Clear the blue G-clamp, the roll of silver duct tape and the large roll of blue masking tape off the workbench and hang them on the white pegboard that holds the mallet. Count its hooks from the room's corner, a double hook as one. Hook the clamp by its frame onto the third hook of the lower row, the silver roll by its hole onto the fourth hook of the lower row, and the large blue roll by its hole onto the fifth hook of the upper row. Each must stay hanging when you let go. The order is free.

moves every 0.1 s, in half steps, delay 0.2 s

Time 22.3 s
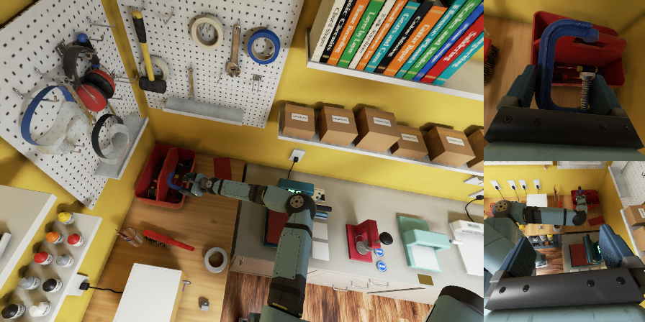C557 R630594279415548524515478596094e724653291 L459757378422554531527484595077e570680320

L473424570523514528500
L484430563523516528500
L495432560523518528500
L504432552523518528500
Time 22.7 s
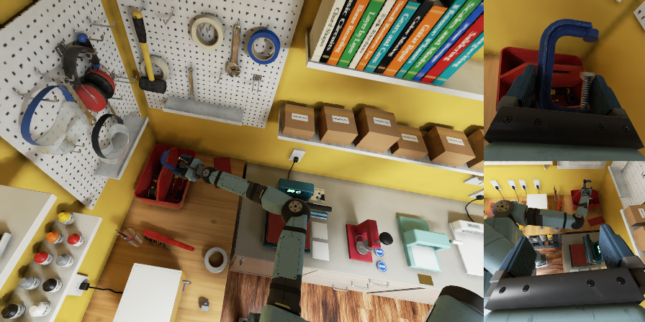C557 R630594279415548524515478596094e724653291 L452741394418532546540475588077e569692320

L511432545521518527500
L518432540523520526500
L520432534521520524500
L529434531520522526500e471598469
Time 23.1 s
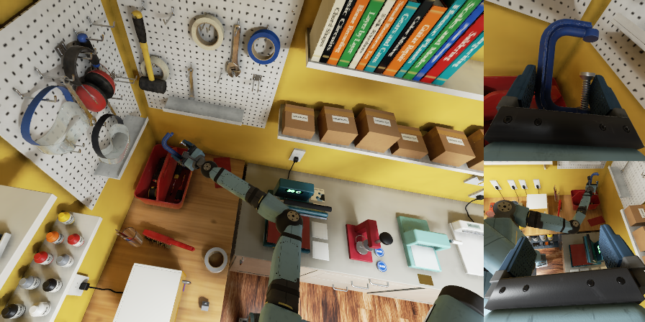C557 R630594279415548524515478597094e724653291 L453726406421507561557471577077e569711317

L531432528520522526500e461598465
L537434525520524523500e454586467
L537430522518526522500e444574469
L539430519515528522500e437564471
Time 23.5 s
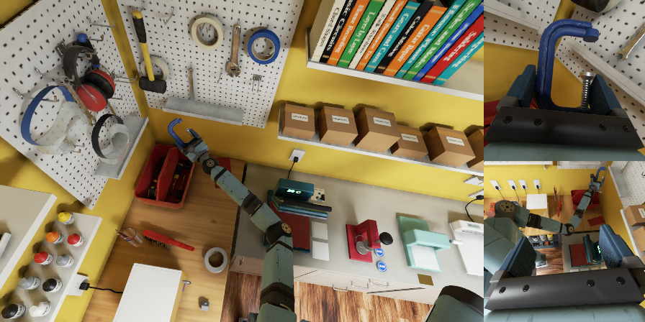C557 R630594279415548524515478597094e724653291 L459712413433484572573472562077e563730311

L541428518515528522500e432554474
L542426516515530519500e425544479
L545426516514530518500e420532482
L546424517512530519500e414520485
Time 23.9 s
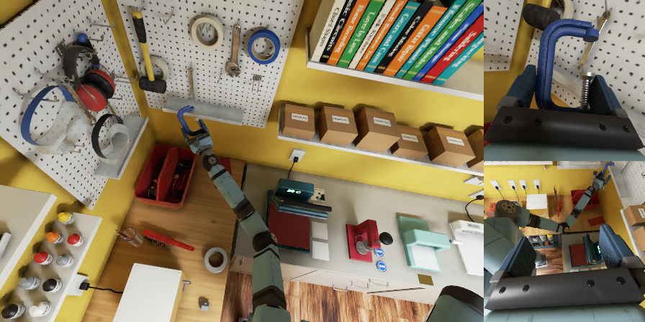C557 R631594279415548524515478596094e724653291 L469697418453466582588478541077e551743306

L546424517512532519500e412508491
L546428517511532518500
L545430519511532518500
L539434516511528515500
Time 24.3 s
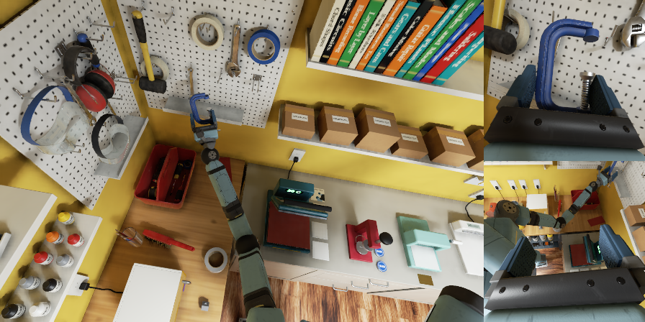C557 R630594279415548524515478596094e724653291 L480682422479454586598488517077e534747303

L532442512511522512500
L526454507508516509500
L516466503506512505500
L506480500503506503500
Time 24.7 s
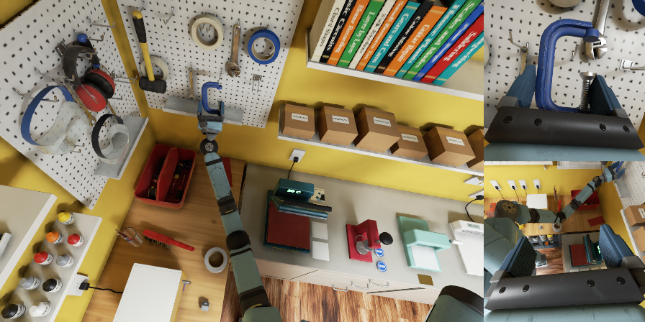C557 R630594279415548524515478596094e724653291 L489670426502447585600498497077e524742306

hold
hold
L500496497503500500500
L501496499
